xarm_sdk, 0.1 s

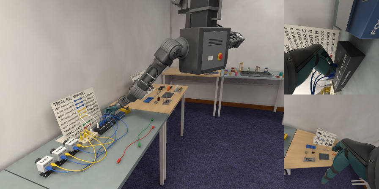R 400 -352 622, 0 0 -100, 100 0 0, 96, tips 15 -12 123, 21 106 124, 4 106 125, -13 107 122. L 530 483 63, -33 69 -64, -89 -45 -3, 2, tips 16 -36 123, 15 -61 125, 7 -45 63, -10 -43 56. Base. Camera -694 1004 681, 77 -56 -30, -60 -80 -4
right.set_servo_cartesian([399.7, -351.9, 622.1, 180.0, 0.0, 90.0])
right.set_gripper_position(850)
right.move_thumb(14.9, -12.1, 123.1)
right.move_index(21.1, 105.7, 124.2)
right.move_middle(3.9, 106.3, 125.3)
right.move_ring(-12.5, 106.7, 121.6)
left.set_servo_cartesian([530.4, 483.0, 63.0, -177.1, 50.2, -60.7])
left.set_gripper_position(18)
left.move_thumb(16.2, -36.0, 123.2)
left.move_index(15.5, -60.8, 125.2)
left.move_middle(7.0, -45.1, 63.0)
left.move_ring(-10.2, -42.9, 56.0)
base.move(0.0, 0.0, 0.0)

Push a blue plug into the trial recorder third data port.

right.set_servo_cartesian([398.7, -352.3, 621.9, 180.0, 0.0, 90.0])
left.set_servo_cartesian([528.1, 482.8, 59.0, -178.0, 50.1, -61.3])
left.set_gripper_position(0)
left.move_thumb(20.2, -55.0, 116.2)
left.move_index(19.5, -37.8, 116.2)
left.move_middle(6.9, -45.1, 63.1)
left.move_ring(-10.2, -43.0, 55.9)
